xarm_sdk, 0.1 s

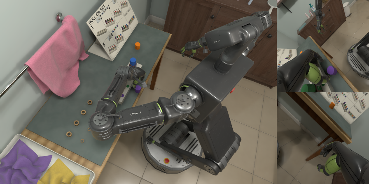R 316 -381 717, 0 0 -100, 87 49 0, 33, tips 15 23 124, 23 71 125, 6 71 125, -10 41 66, -21 39 60. L 332 139 884, -1 1 -100, -12 99 1, 34, tips 15 -13 124, 15 -81 126, 7 -44 74, -10 -41 66, -21 -39 60. Base. Camera -45 611 1836, 31 -39 -87, -71 -70 6
right.set_servo_cartesian([316.5, -381.5, 716.7, 179.9, -0.2, 119.6])
right.set_gripper_position(291)
right.move_thumb(15.1, 22.9, 124.4)
right.move_index(23.4, 70.7, 125.1)
right.move_middle(6.3, 70.8, 125.0)
right.move_ring(-9.7, 40.6, 65.7)
right.move_little(-21.3, 39.2, 59.6)
left.set_servo_cartesian([332.3, 139.5, 883.9, 179.5, -0.3, -172.9])
left.set_gripper_position(304)
left.move_thumb(14.8, -13.0, 124.4)
left.move_index(15.4, -80.8, 125.7)
left.move_middle(6.6, -43.9, 73.8)
left.move_ring(-9.6, -40.5, 65.9)
left.move_little(-21.3, -39.3, 59.5)
base.move(0.0, 0.0, 0.0)

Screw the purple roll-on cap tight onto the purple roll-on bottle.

right.set_servo_cartesian([316.4, -381.5, 716.6, 179.9, -0.2, 119.6])
right.set_gripper_position(292)
right.move_thumb(15.2, 22.7, 124.4)
right.move_index(23.6, 70.4, 125.0)
right.move_middle(6.3, 71.1, 125.8)
right.move_ring(-9.7, 40.6, 65.5)
right.move_little(-21.1, 38.6, 59.3)
left.set_servo_cartesian([332.7, 139.8, 859.6, 179.8, 0.1, -172.4])
left.set_gripper_position(298)
left.move_thumb(15.5, -13.2, 124.4)
left.move_middle(6.6, -43.5, 73.5)
left.move_little(-21.2, -39.3, 58.9)
base.move(-0.1, 0.0, 0.0)
